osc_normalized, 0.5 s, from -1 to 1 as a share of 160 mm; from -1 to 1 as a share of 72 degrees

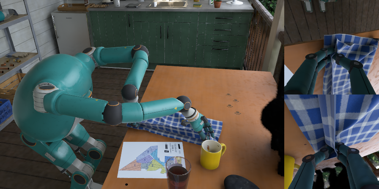R 801 -81 26, 55 17 -82, 10 96 27, 0, tips 0 -5 145, 12 4 147, -12 4 146. L 436 -45 25, 0 30 -95, 16 94 29, 0, tips 0 7 144, 12 -1 146, -12 0 145. Camera 736 -1013 783, -22 83 -50, 97 24 -4

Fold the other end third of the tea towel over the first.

[0.000, 0.001, 0.000, 0.000, 0.000, 0.000, 0.77, 0.000, -0.255, 0.124, 0.000, 0.223, 0.088, 0.000, 0.212, 0.082, 0.000, 0.001, 0.000, 0.000, 0.000, 0.000, 0.76, 0.000, 0.232, 0.127, 0.000, -0.242, 0.095, 0.000, -0.227, 0.086]
